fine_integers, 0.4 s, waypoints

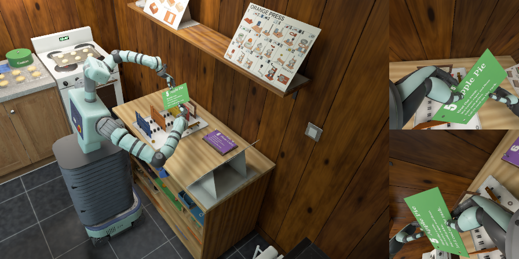R 567 -161 272, 8 95 31, 81 12 -57, 0, tips 13 35 104, 17 45 105, 3 44 105. L 576 -49 326, -19 -72 -66, -85 -21 48, 9, tips 13 -29 105, 19 -51 105, 5 -51 106. Base. Camera -251 -1481 1391, 44 62 -65, 83 -56 3
56668,-16148,27248,-11895,-5292,-8720,0,1305,3499,10362,1703,4486,10474,269,4420,10482,57627,-4883,32555,19501,-12502,3192,928,1315,-2891,10482,1896,-5106,10536,458,-5053,10604,0,0,0

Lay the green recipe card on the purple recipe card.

56609,-16592,27048,-11894,-5289,-8719,15,1493,4902,9779,1668,3593,10082,326,3969,10276,57739,-4717,32755,19501,-12503,3193,1254,1324,-2672,10486,1796,-5106,10536,344,-5098,10510,-29,-2,2
